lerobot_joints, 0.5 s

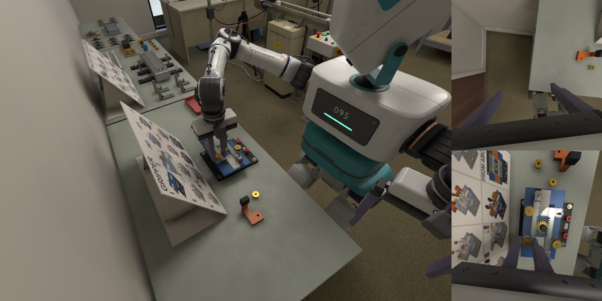R joints 118 38 -107 96 111 -89 149, 470 -188 95, 0 0 -100, -100 9 0, 29. L joints 136 62 -100 112 -58 110 -113, 346 293 207, 0 0 -100, 23 -97 0, 128. Torso joints 264. Base. Camera 684 266 651, -32 -60 -73, -85 52 -5
{"right_j1.pos": 118.0, "right_j2.pos": 38.4, "right_j3.pos": -107.4, "right_j4.pos": 96.0, "right_j5.pos": 111.5, "right_j6.pos": -88.7, "right_j7.pos": 149.2, "right_grip.pos": 22, "left_j1.pos": 136.1, "left_j2.pos": 62.1, "left_j3.pos": -100.4, "left_j4.pos": 111.6, "left_j5.pos": -58.2, "left_j6.pos": 109.9, "left_j7.pos": -113.5, "left_grip.pos": 100, "t1.pos": 264.3, "forward.pos": 0.0, "left.pos": 0.0, "turn_left.pos": 0.0}

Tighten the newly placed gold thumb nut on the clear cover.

{"right_j1.pos": 113.9, "right_j2.pos": 39.4, "right_j3.pos": -101.6, "right_j4.pos": 96.0, "right_j5.pos": 108.6, "right_j6.pos": -91.8, "right_j7.pos": 85.2, "right_grip.pos": 22, "left_j1.pos": 136.1, "left_j2.pos": 62.1, "left_j3.pos": -100.4, "left_j4.pos": 111.6, "left_j5.pos": -58.2, "left_j6.pos": 109.9, "left_j7.pos": -113.5, "left_grip.pos": 100, "t1.pos": 264.3, "forward.pos": -0.1, "left.pos": 0.0, "turn_left.pos": 0.0}
